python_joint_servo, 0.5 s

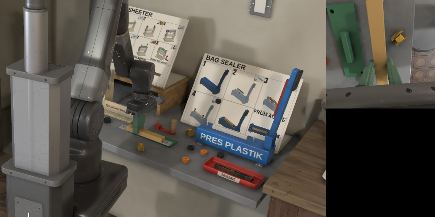R joints 0 37 111 0 32 103, 430 -62 56, 0 0 -100, -97 23 0, 23. Torso joints 461. Base. Camera -1113 -568 866, 88 24 -40, 30 -95 10
arm.servo_j([-0.007, 0.654, 1.932, 0.003, 0.557, 1.804])
arm.gripper.move(0.023)
torso.move(0.461)
base.move(0.000, 0.000, 0.000)

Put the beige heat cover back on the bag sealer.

arm.servo_j([0.009, 0.591, 1.912, 0.002, 0.641, 1.789])
arm.gripper.move(0.011)
